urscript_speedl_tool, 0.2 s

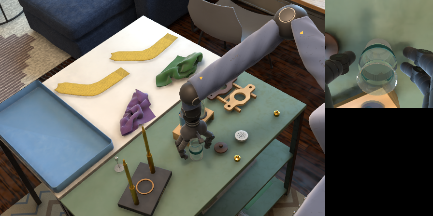R -31 1523 1145, 0 100 0, -95 0 -31, 81, tips 0 -52 176, 15 51 178, -15 51 178. Camera 1576, -8 73 67, 99 11 0

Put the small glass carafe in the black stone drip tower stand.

speedl(in_tool([0.000, 0.000, 0.000, 0.00, 0.00, 0.00]), a=5)
rq_move(124)
set_thumb([0.000, 0.019, 0.000])
set_index([0.000, -0.021, 0.000])
set_middle([0.000, -0.021, 0.000])
